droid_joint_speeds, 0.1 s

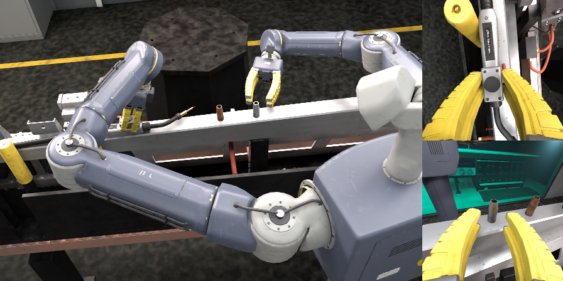R joints 87 11 -104 56 -49 119 -145, 553 53 1104, -79 57 -22, 59 81 -3, 44. L joints 100 55 -97 98 -146 125 73, 610 451 1102, 8 34 -94, 97 -26 -1, 31. Camera -341 451 2008, 65 -17 -74, -32 -95 -6

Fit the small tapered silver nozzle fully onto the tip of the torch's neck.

[-0.02, 0.02, 0.04, 0.16, 0.08, -0.21, 0.16, 0.60, 0.00, 0.00, 0.00, 0.00, 0.00, 0.00, 0.00, 0.97]
